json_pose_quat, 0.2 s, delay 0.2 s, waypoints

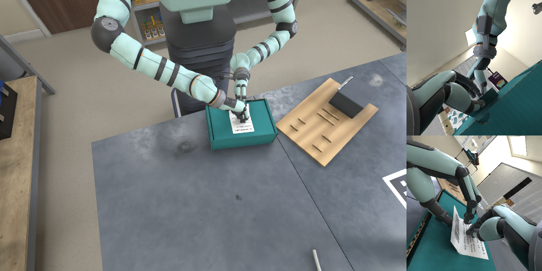R 552 45 843, 17 30 -94, 48 81 34, 0, tips 10 43 102, 17 37 104, 2 43 105. L 504 50 858, 82 -25 -51, -50 10 -86, 15, tips 13 -25 105, 17 -53 105, 3 -53 105. Base. Camera 928 -170 1483, -47 9 -88, 22 97 -2
{"right": {"position": [0.552, 0.045, 0.843], "rotation": [0.045, 0.262, 0.949, 0.168], "gripper": 0.000, "thumb": [0.010, 0.043, 0.102], "index": [0.017, 0.037, 0.104], "middle": [0.002, 0.043, 0.105]}, "left": {"position": [0.504, 0.050, 0.858], "rotation": [0.284, -0.534, 0.686, -0.403], "gripper": 0.015, "thumb": [0.013, -0.025, 0.105], "index": [0.017, -0.053, 0.105], "middle": [0.003, -0.053, 0.105]}, "base": [0.000, 0.000, 0.000]}

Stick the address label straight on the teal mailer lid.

{"right": {"position": [0.552, 0.045, 0.837], "rotation": [0.046, 0.257, 0.950, 0.170], "thumb": [0.014, 0.048, 0.100], "index": [0.017, 0.034, 0.103], "middle": [0.004, 0.038, 0.104]}, "left": {"rotation": [0.285, -0.534, 0.685, -0.405], "thumb": [0.013, -0.025, 0.104]}, "base": [0.000, 0.000, -0.001]}
